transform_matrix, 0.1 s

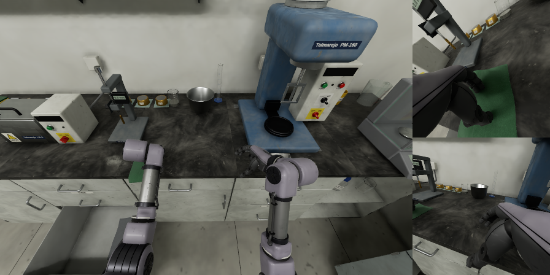R 604 -135 931, 12 52 -84, 99 1 15, 78, tips 15 0 125, 25 93 126, 5 93 125, -11 40 66, -27 38 59. L 683 283 836, 0 0 -100, -85 -53 0, 52, tips 15 -13 124, 24 -81 125, 5 -80 125, -11 -40 66, -27 -38 60. Base. Head 0 46. Camera 241 0 1450, 70 0 -72, 0 -100 0
right matrix: -0.085 0.989 0.119 0.604 0.852 0.011 0.523 -0.135 0.516 0.146 -0.844 0.931; gripper: 0.078; thumb: 0.015 0.000 0.125; index: 0.025 0.093 0.126; middle: 0.005 0.093 0.125; ring: -0.011 0.040 0.066; little: -0.027 0.038 0.059
left matrix: 0.534 -0.845 0.000 0.683 -0.845 -0.534 -0.004 0.283 0.003 0.002 -1.000 0.836; gripper: 0.052; thumb: 0.015 -0.013 0.124; index: 0.024 -0.081 0.125; middle: 0.005 -0.080 0.125; ring: -0.011 -0.040 0.066; little: -0.027 -0.038 0.060
base: 0.000 0.000 0.000
head: 0.001 0.799

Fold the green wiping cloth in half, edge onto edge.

right matrix: -0.085 0.989 0.119 0.603 0.853 0.011 0.523 -0.135 0.516 0.146 -0.844 0.931; index: 0.025 0.094 0.125; middle: 0.005 0.094 0.125; ring: -0.012 0.040 0.065; little: -0.027 0.037 0.060
left matrix: 0.535 -0.845 -0.008 0.682 -0.845 -0.535 -0.004 0.283 -0.001 0.008 -1.000 0.834; gripper: 0.053; index: 0.024 -0.080 0.125; middle: 0.005 -0.081 0.126; ring: -0.011 -0.040 0.067; little: -0.027 -0.037 0.060
